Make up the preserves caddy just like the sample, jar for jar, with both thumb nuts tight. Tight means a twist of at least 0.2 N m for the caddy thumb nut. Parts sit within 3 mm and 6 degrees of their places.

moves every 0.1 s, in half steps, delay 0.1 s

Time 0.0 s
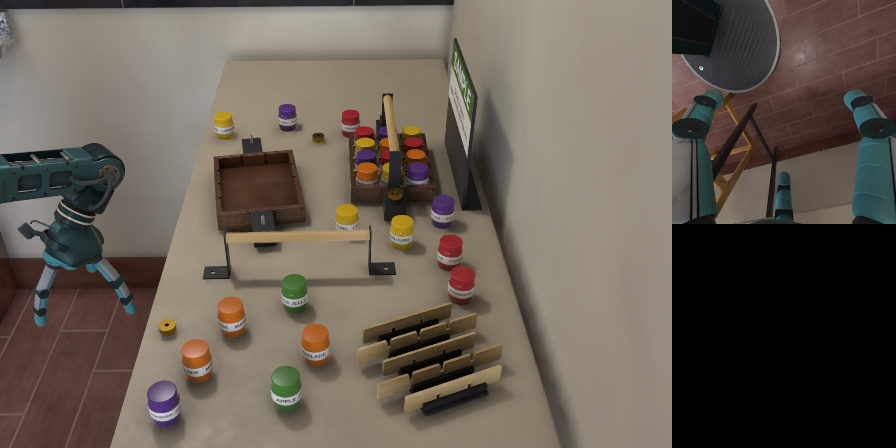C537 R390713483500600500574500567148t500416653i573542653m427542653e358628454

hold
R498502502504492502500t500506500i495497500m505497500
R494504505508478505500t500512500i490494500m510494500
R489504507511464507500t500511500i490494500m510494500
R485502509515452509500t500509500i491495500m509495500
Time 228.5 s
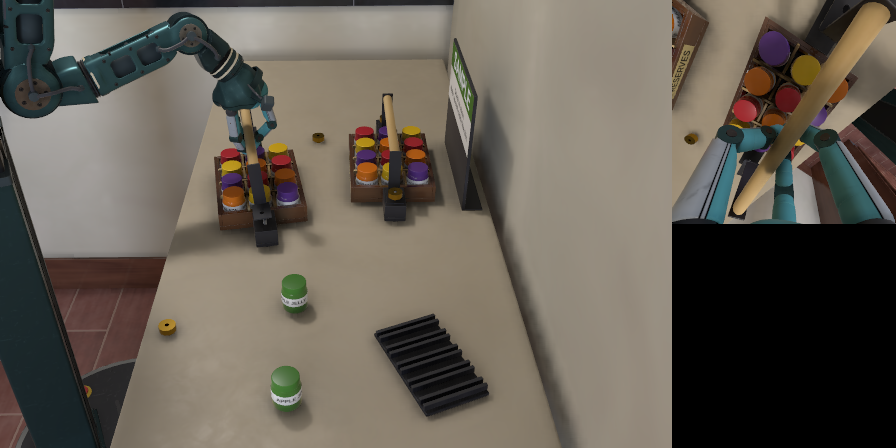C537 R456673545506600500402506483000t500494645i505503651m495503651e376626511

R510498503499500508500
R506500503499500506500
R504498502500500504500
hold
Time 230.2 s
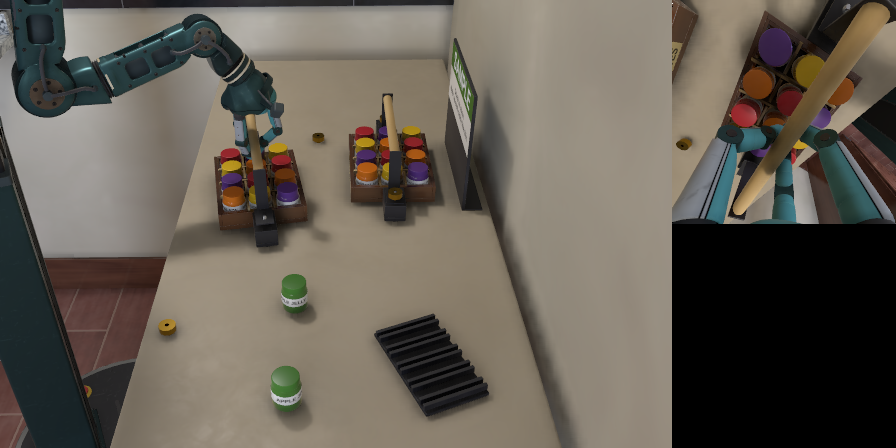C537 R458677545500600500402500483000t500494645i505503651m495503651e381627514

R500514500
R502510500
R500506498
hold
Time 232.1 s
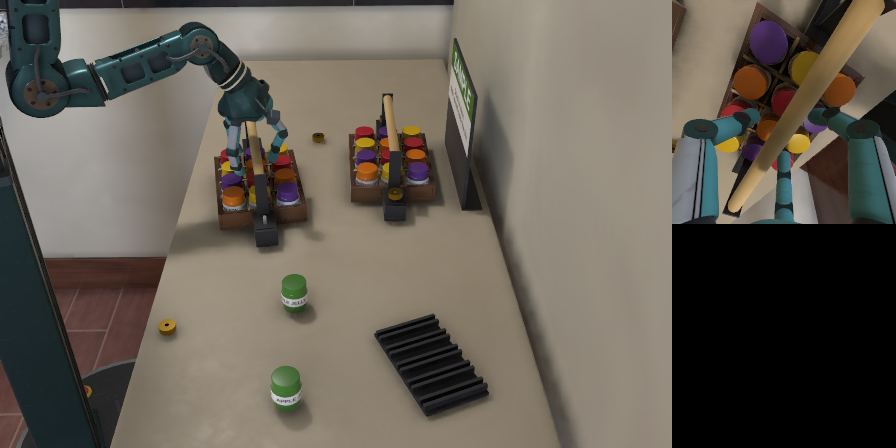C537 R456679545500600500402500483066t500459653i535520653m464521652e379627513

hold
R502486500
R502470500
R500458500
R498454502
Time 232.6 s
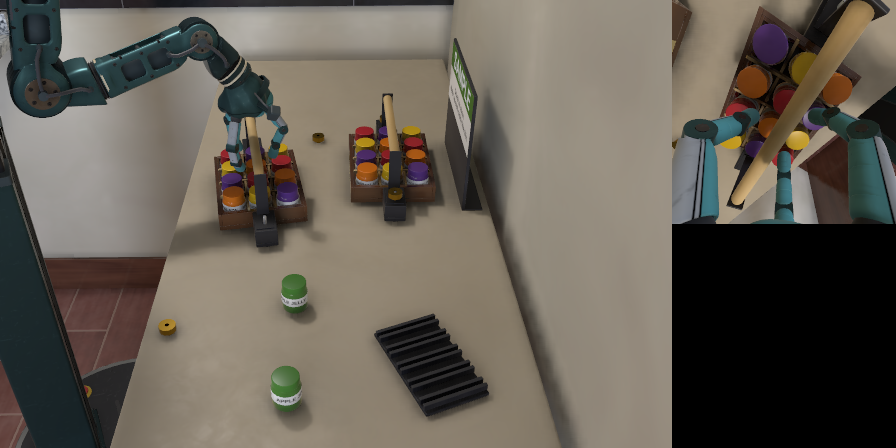C537 R456676545500600500402500483066t500459653i536521653m464521652e379627513

R498456502
R500462498
R501470488500506500500
R503476470500514500500
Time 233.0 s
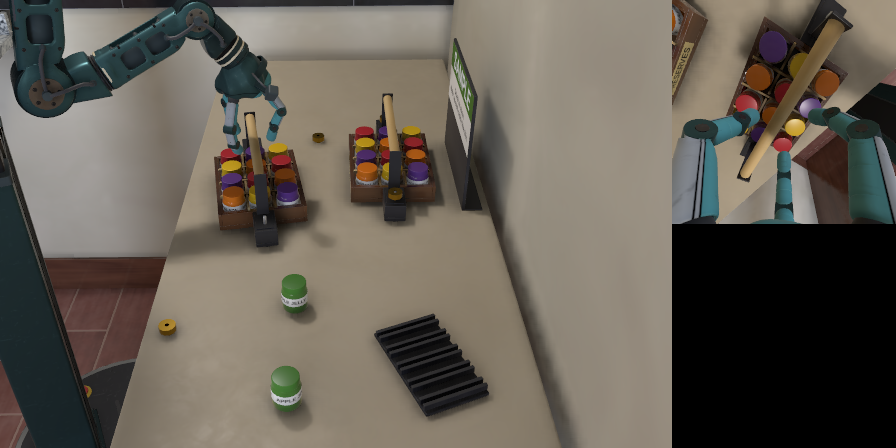C537 R456667545500600500402500483066t500459653i536521653m464521652e381627514

R505486438500530500500
R506496410500542500500
R501502394500548502500
R497500389500550500500
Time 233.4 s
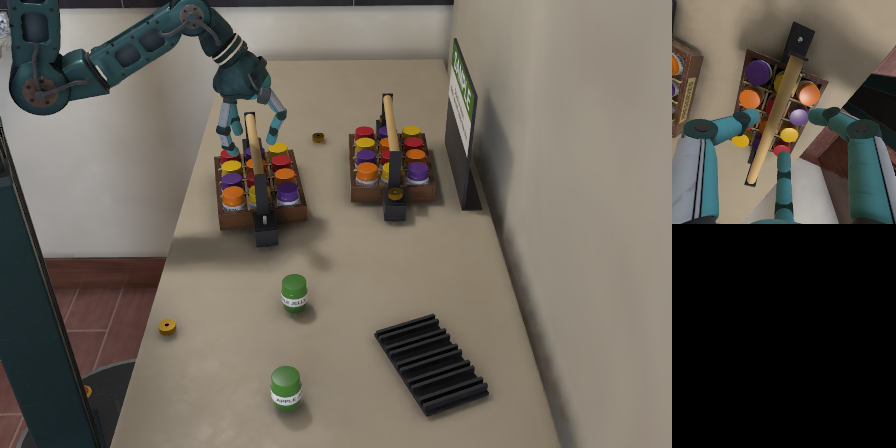C537 R457664533500600500400500502066t500459653i536521653m464521652e378627516

R493500391498550500500
R489500393498548500500
R483500394498548500500
R479500394498548500500
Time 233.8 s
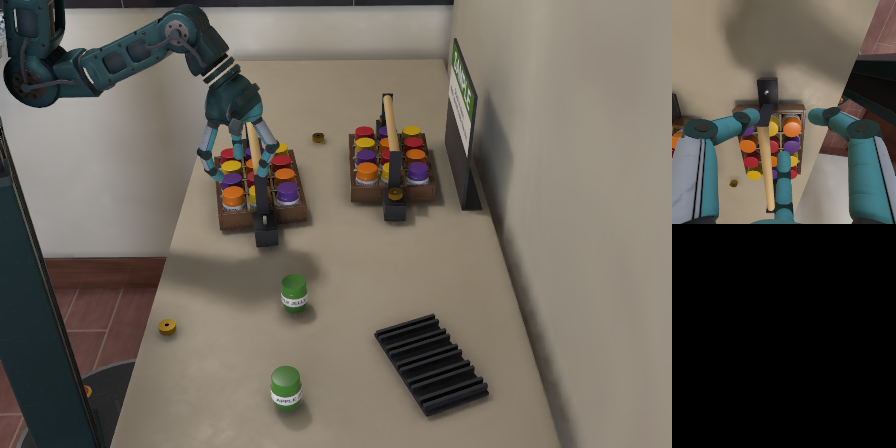C537 R456664510500600501407500538066t500459653i536521653m464521652e377626523

R473500393498548502500
R469498395498546502500
R465500397496546502500
R461506396496546502500
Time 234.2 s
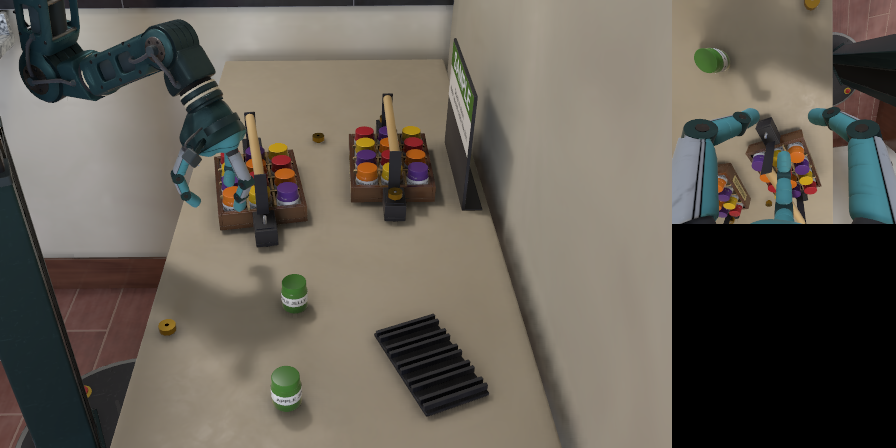C537 R451664487500600501426499567066t500459653i536521653m464521652e382627528

R459512398498546500500
R456520404498546500500
R451534412498546502500
R453546420498542502500
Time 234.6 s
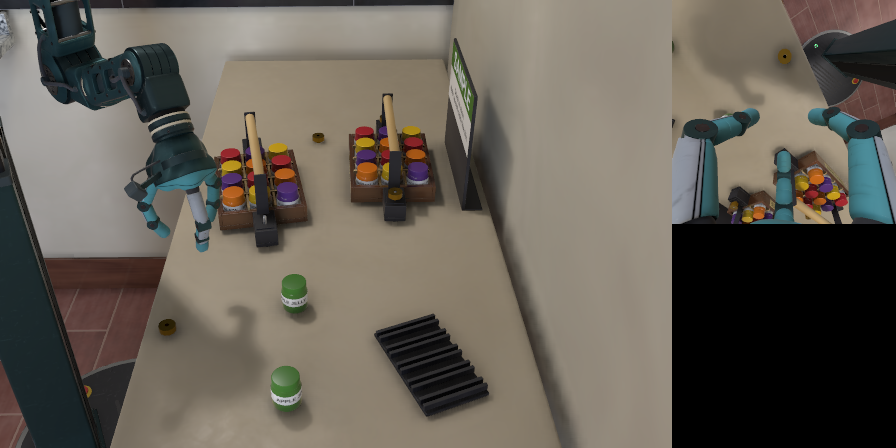C537 R442666466501600501452500588066t500459653i536521653m464521652e389628527

R461560436498532500500
R472568455498522500500
R482564476498512502500
R491550489498506502500
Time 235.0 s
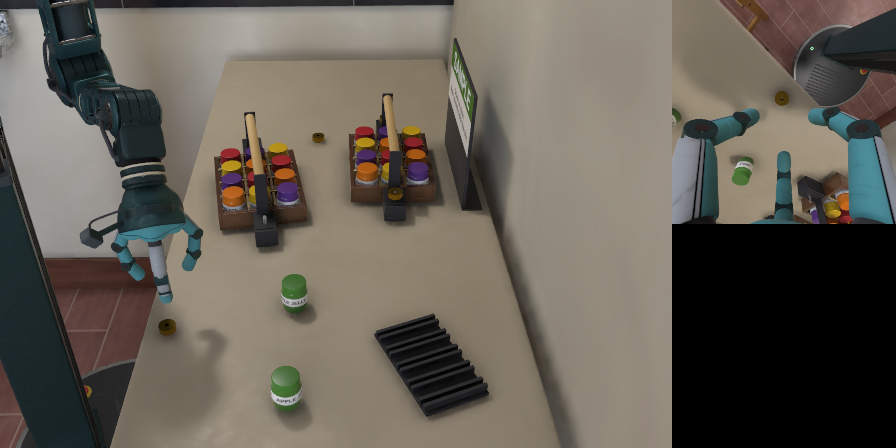C537 R434678453501600501475499597066t500459653i536521653m464521652e393628524

R498534496
R500522498
R502512500
R500506500
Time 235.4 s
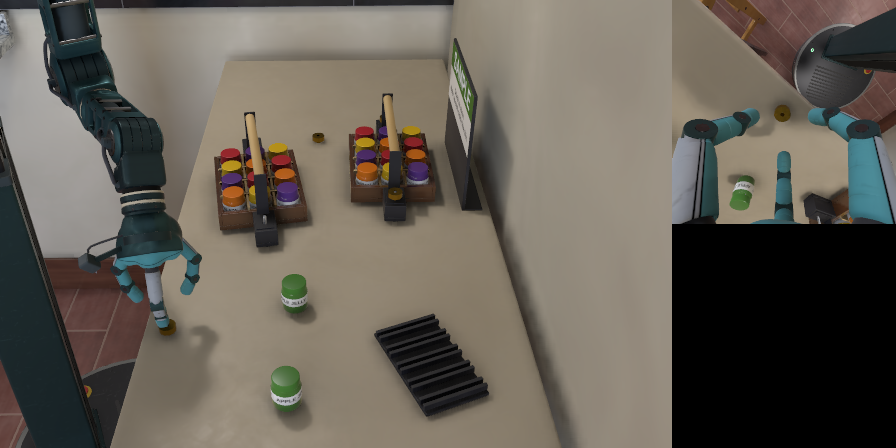C537 R433686451500600500478500597066t500459653i536521653m464521652e393628524

R500504500
hold
hold
hold
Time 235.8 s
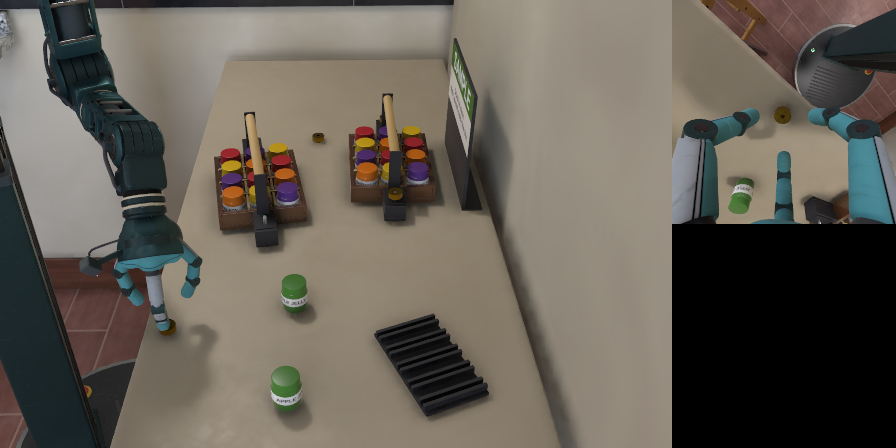C537 R433687451500600500478500597066t500459653i536521653m464521652e393628524

R500504500t500506500i495497500m505497500
R502508498t500511500i490494500m509495500
R502516498t500506500i496498500m504498500
R502524498t500509498i489493497m511494497
R500536500t500502500i498499500m501499500
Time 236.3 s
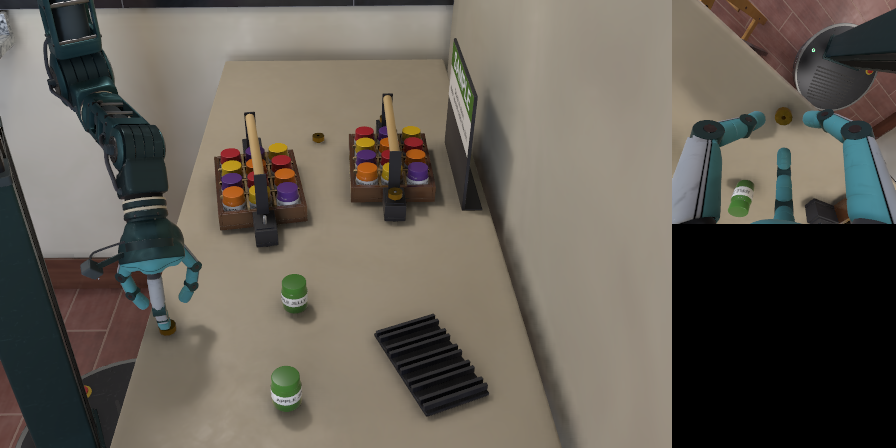C537 R433689451500600500478500597050t500467653i529517653m470517652e393628523

R500542500t500503500i497498500m503498500
R500534500t500508498i491495497m509495498
R500522500t500519492i477487488m523487489
R500512502t500501500i499499500m501500500
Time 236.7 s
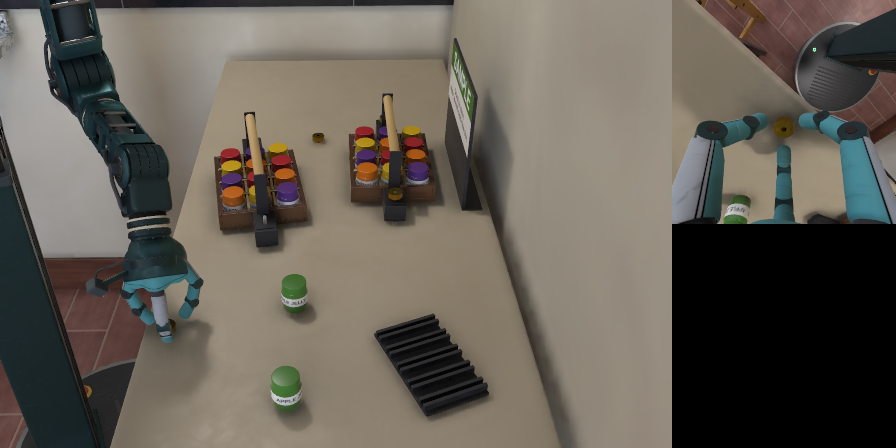C537 R433697451500600500478500597040t500472652i524514652m475514651e394628523

Rt500492503i509505504m492504504
Rt500489504i512507505m489506505
R500500500t500494502i507504503
Rt500502501i499499501m501499501
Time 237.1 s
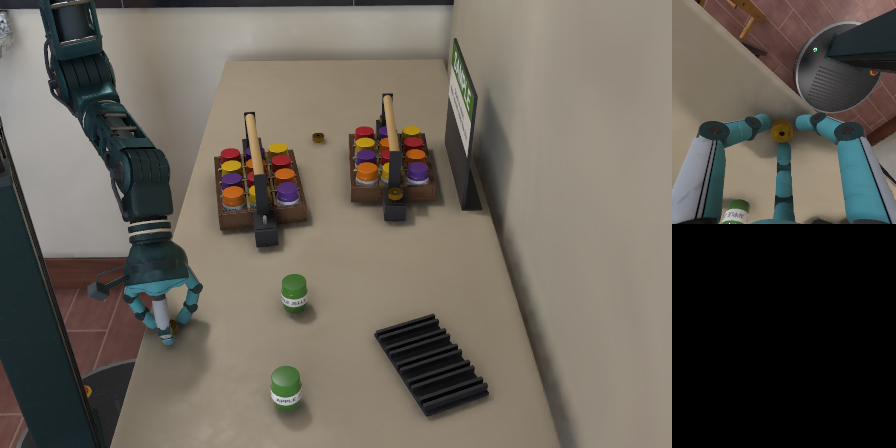C537 R433698451500600500478500597039t500471652i524514652m476514652e394628523

Rt500505500i496498500m505497500
Rt500506500i495497500
Rt500506500i495497500m506497500
Rt500506500i495497500m505497500
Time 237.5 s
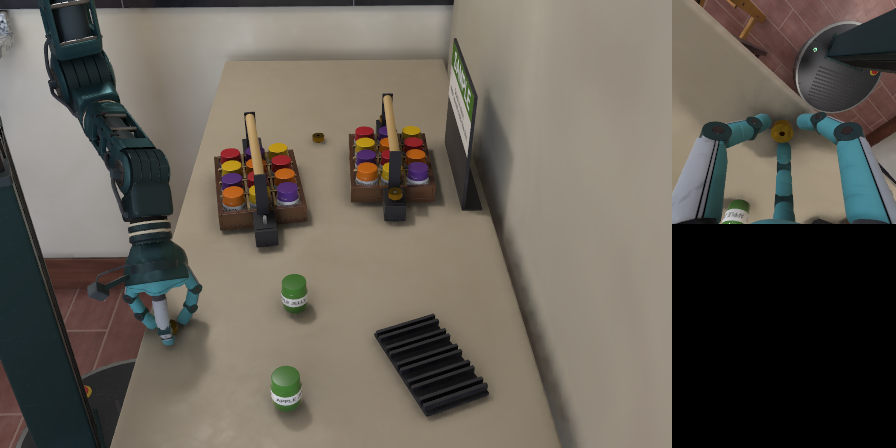C537 R433698451500600500478500597035t500474653i523513653m478513653e394628523

Rt500506500i495497500m505497500
Rt500506500i495497500m505497500
Rt500504500i495497500m503498500
Rt500503499i498499499m503498499
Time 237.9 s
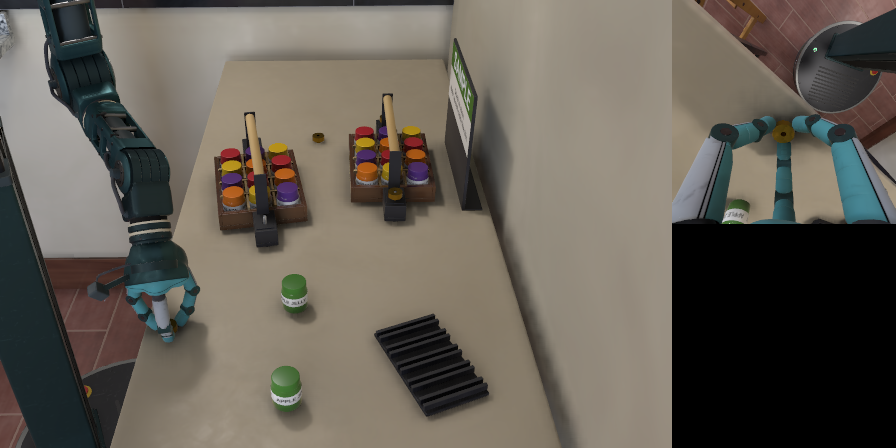C537 R433698451500600500478500597023t500480653i517510653m483510653e394628523

Rt500514493i484491490m517490490
Rt500525485i471483478m530482478
Rt500532479i463479469m538478468
Ri465480471
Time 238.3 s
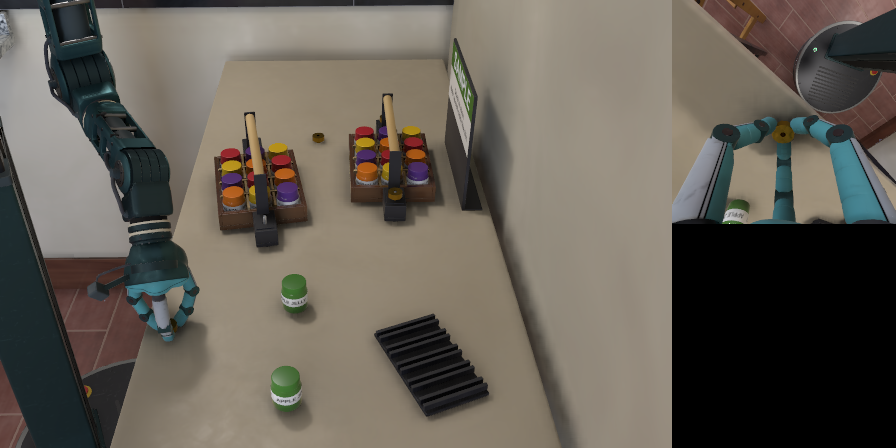C537 R433698451500600500478500597019t500482653i515509652m484509652e394628523

R500498500m536479470
R500492500i466480472
R500484500
R502468500
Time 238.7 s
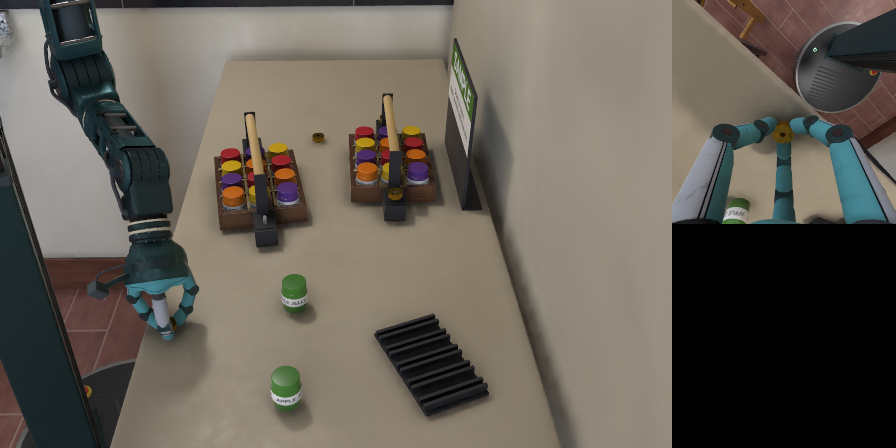C537 R433697451500600500478500597018t500482653i515508651m485509652e394628523

R506450503
R523434514500496500500
R541430532500492500500
R560442551500490500500
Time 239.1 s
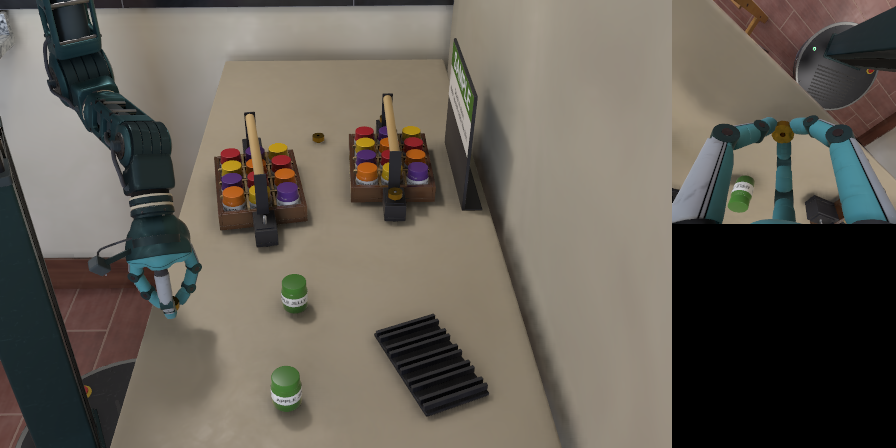C537 R436686453500600500476500597018t500482653i515508651m485509652e393628524

R570460568500490500500
R574474579502488500500
R569486584502488500500
R561496590502488500500
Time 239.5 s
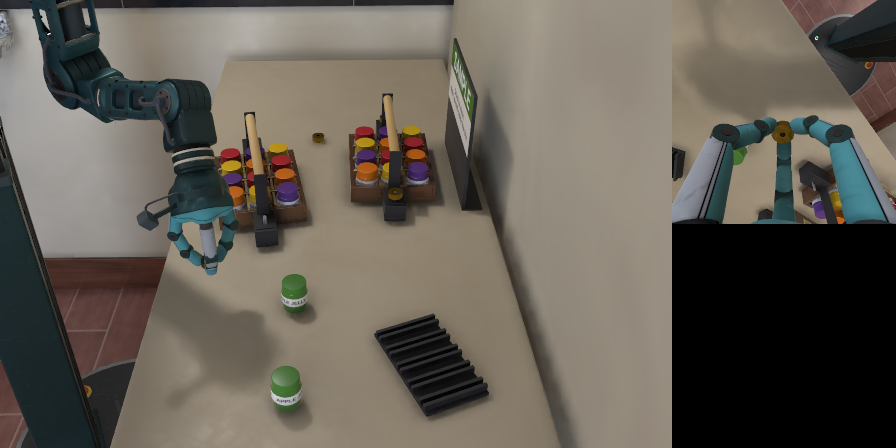C537 R451678468500600499468501595018t500482653i515508651m485509652e392628523

R552500593502488498500
R546500598502486498500
R539500602502486500500i467480473m535479471
R531502601502488500500
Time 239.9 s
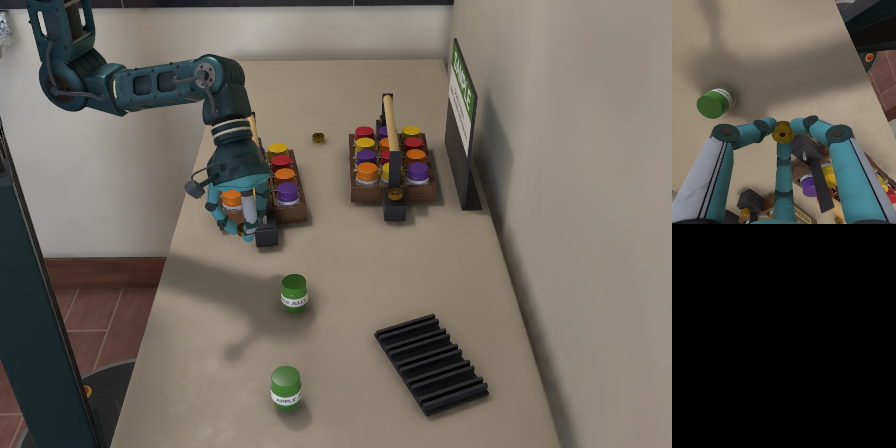C537 R461677488500600499459501591018t500482653i515508651m485509652e391628522

R522502592502488500500i467480473m535478470
R514502573502490500500i467480473m535478470
R507502555502494500500i467480473m535478470
R504506528i467480473m535478470
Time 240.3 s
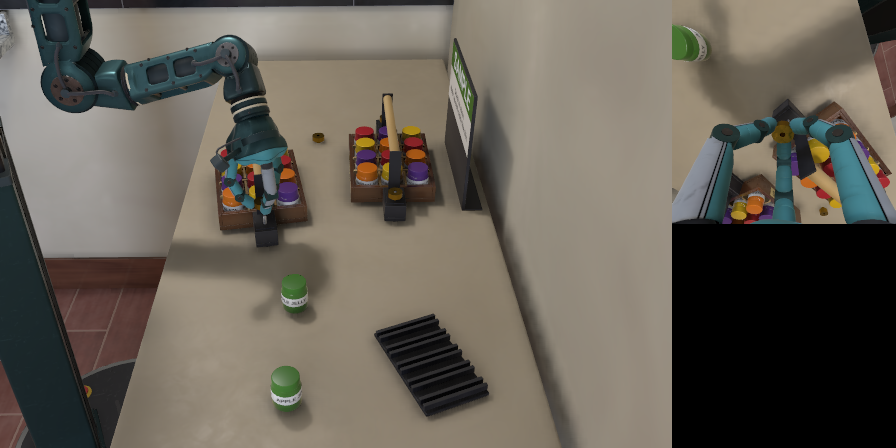C537 R465677506500600499452500588018t500482653i515508651m485509652e391628521

R501510510i467480473m535478470
R500510502i467480473m534478470
R500508500i467480473m534478470
Ri467480473m534478470
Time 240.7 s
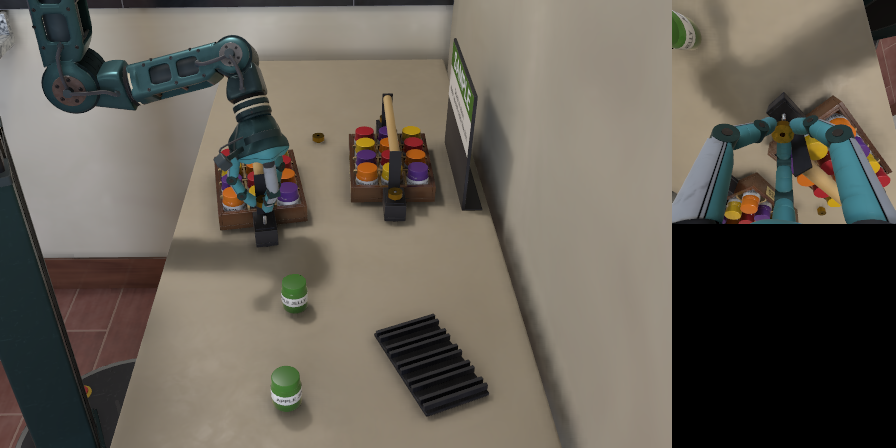C537 R465679509500600500452500588018t500482653i515508651m485509652e391628521

Rt500532479i467480473m534478471
Ri467480473m534478471
Ri467479474m534478471
Ri467479474m534478471
R500504502i467479474m534478471
R500508502i467479474m534478471
R498512502498500500500i467479474m534478471
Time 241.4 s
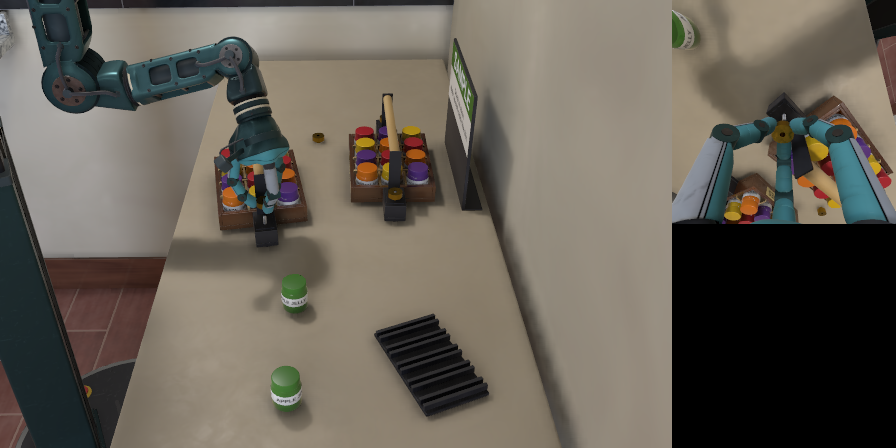C537 R466680509500600500452500588018t500482653i514508651m485509652e391628521

R498512502i468479474m534478471
R498512502i468479473m534478471
R500510502i468479473m534477471
R500512500i468479474m534477471
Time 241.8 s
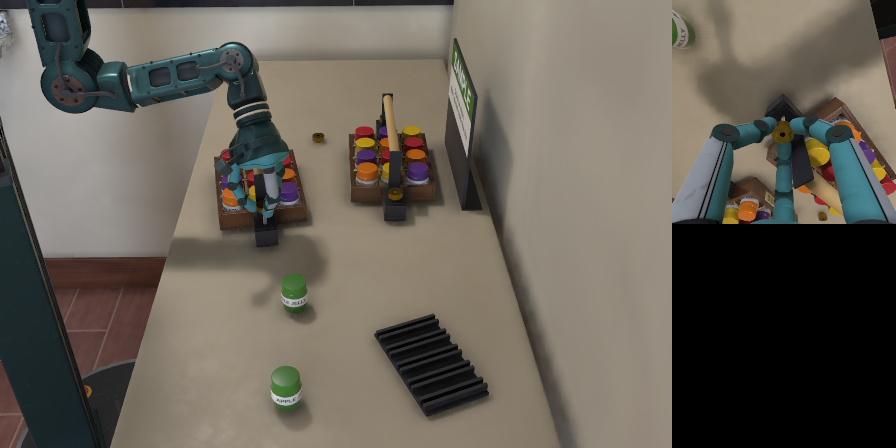C537 R465682509500600499452501588018t500482653i514508651m485509652e391628521

R500512500i468479474m534477471
R498512500500500498500i468479474m533477472
R498510500i468479474m533477472
R498512500i468479474m533477472
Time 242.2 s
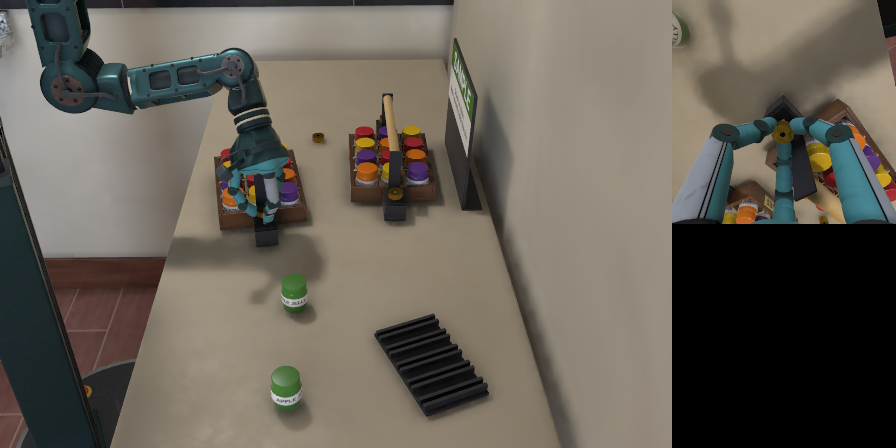C537 R465685509501600499452501588018t500482653i514508651m485509652e391628521

R500512500i468479474m533477472
R500510500i468479474m533477472
Ri468479474m533477472
R500500500t500532479i468479474m533477472
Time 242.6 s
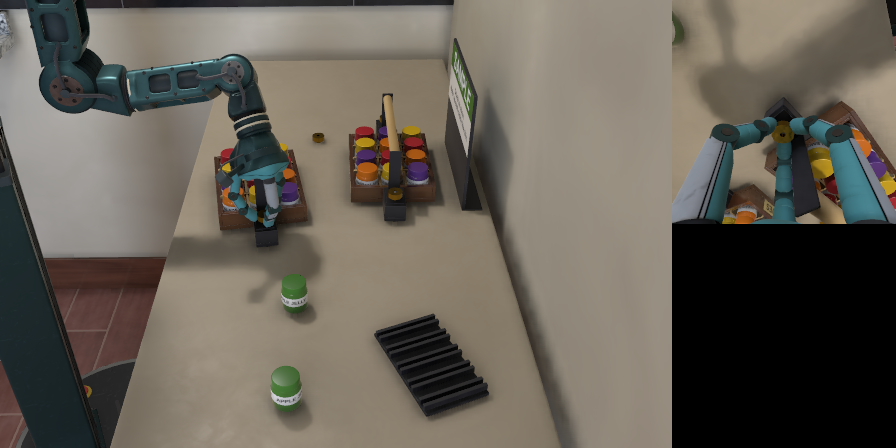C537 R465687509501600499452501588018t500482652i515508652m485509652e390628521

Ri468479474m533477471
Ri468479474m533477471
Ri468479474m533477472
Ri468478474m533477472
Ri468478474m533476472
R500500500500504500500i468478474m533476472
R498500502500530500500i468478474m533476472
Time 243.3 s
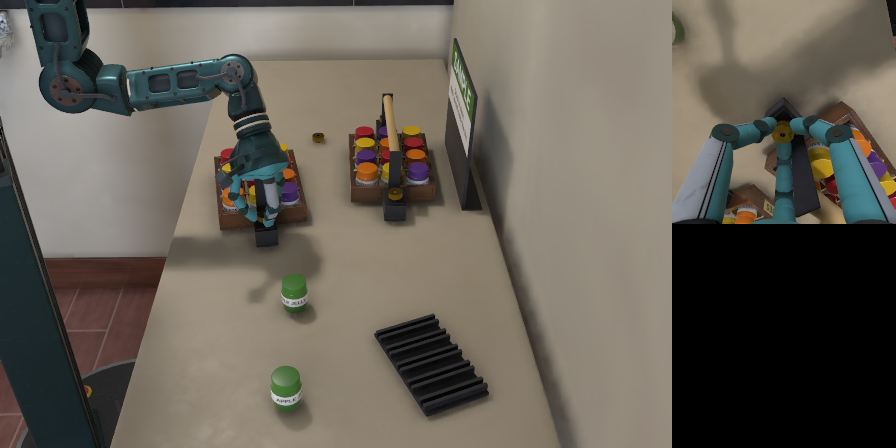C537 R465687509501600499452501588018t500482652i515508652m485509652e390628521

R498502502500560500500i468478474m533476471
R500500502502574500500i469479474m533476471
R500500502502574500500i469479474m533476471
R498500502500548502500i469479474m533476471
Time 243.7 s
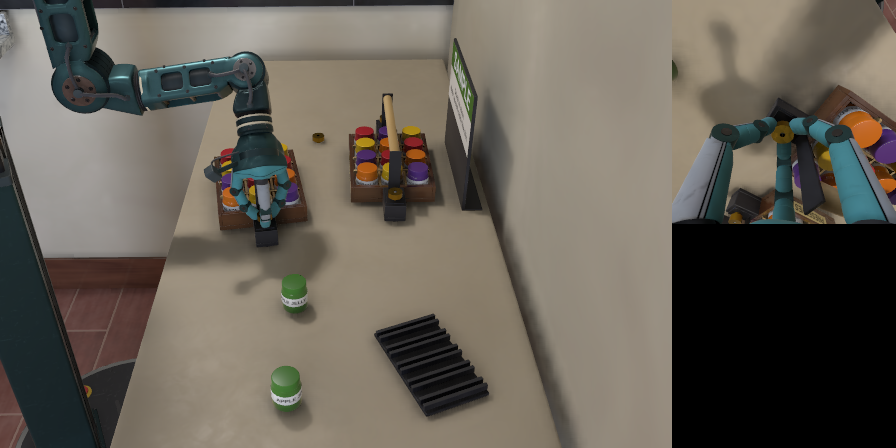C537 R465687509501600499486501599018t500481652i514508651m485509652e396628521

R498500502500518502500i469479475m533476472
Ri469479475m533476472
Ri469479475m533476472
Rt500527484i474482481m528481479
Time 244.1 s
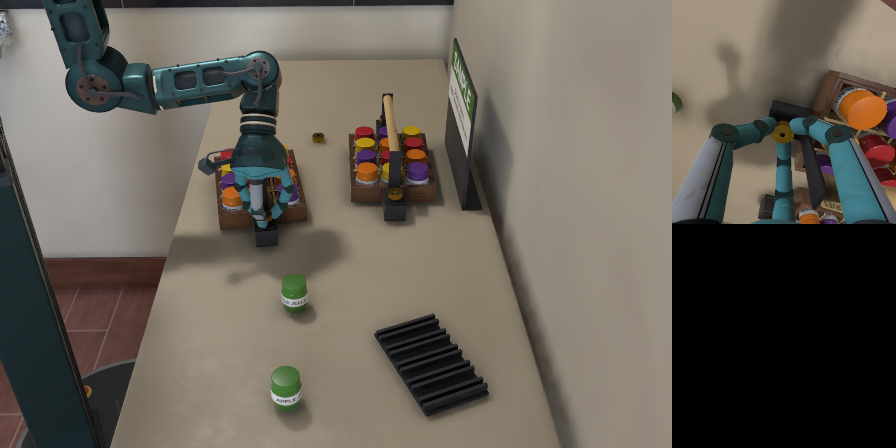C537 R465687509501600499507501600018t500481652i514508651m485509652e400628521

R498498502t500511495i489492494m511491494
Rt500499500i500500501m500500501
Rt500499500i501501500m499500500
R500500502t500499499i501501499m499501499
R500498500502490502500t500499499i502501499m499501499
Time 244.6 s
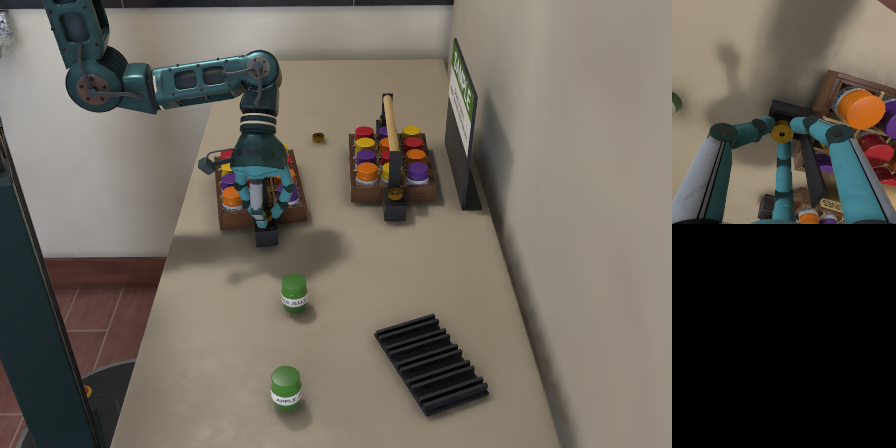C537 R465687509501600499507501600022t500479653i516509653m483510653e400628521

R502494500502478502500t500496499i505503499m496502499
R502494498502472502500t500491500i508505501m492505500
R502494498500472500500t500492500i508504501
R502496498500482500500t500496500
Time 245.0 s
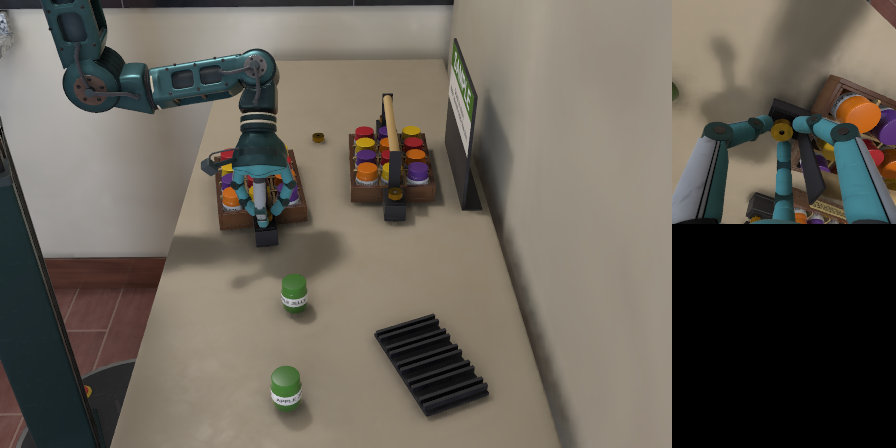C537 R465686509499600500494500600031t500474652i520511651m480512652e399628521

R500498500500492498500
R500500500t500501500
hold
R502500500500498500500
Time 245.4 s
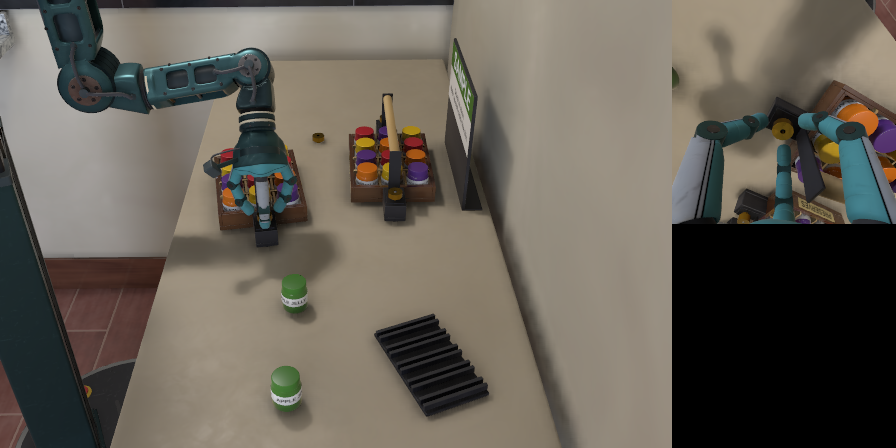C537 R465686509500600500485500599042t500470652i525514652m474515652e397628521

R506500503500472500500
R511502507500442500500
R511502517500442500500
R504500526500460500500
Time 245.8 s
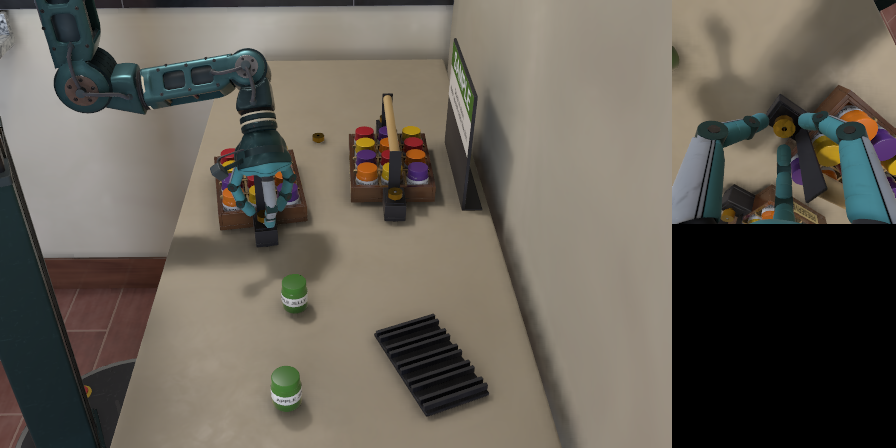C537 R467686510499600500465500594042t500471652i525514652m474515652e395628521

R498500524500494498500
R491500513500524498500
R490500501500542500500
R487500491500552502500
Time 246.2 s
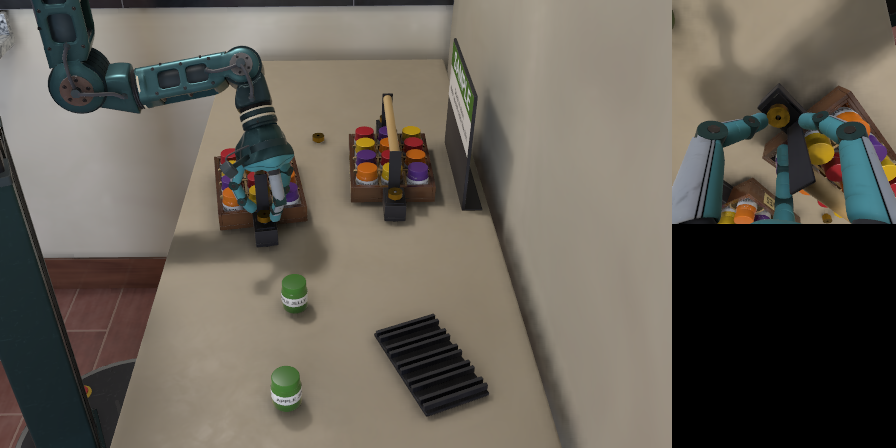C537 R467686514500600500457500590043t500469653i525514652m474515652e394628521

R480500494500558502500t500504499
R476500502500558502500t500505499
R480500500500552502500t500507499
R489500493500542500500t500509498
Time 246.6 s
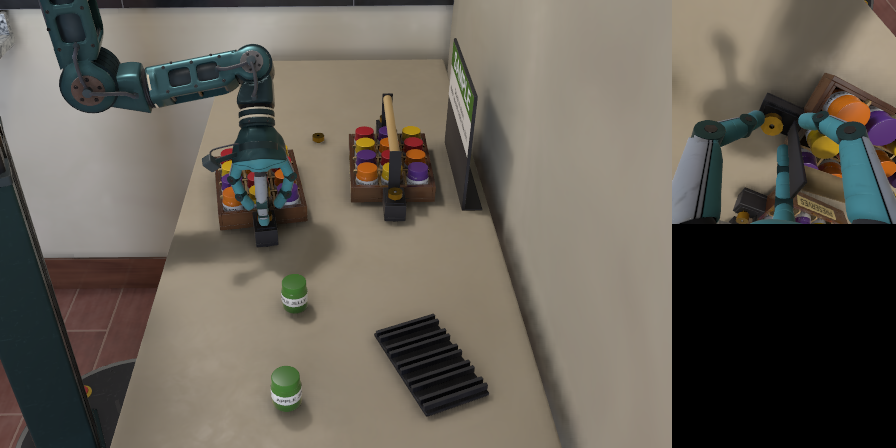C537 R464686513500600500495500600046t500465653i525515652m474515652e398628521

R502500480500506500500t500508498
R515500471502466502500t500503499
R522502482502430502500t500499500
R522500502500410500500t500497501
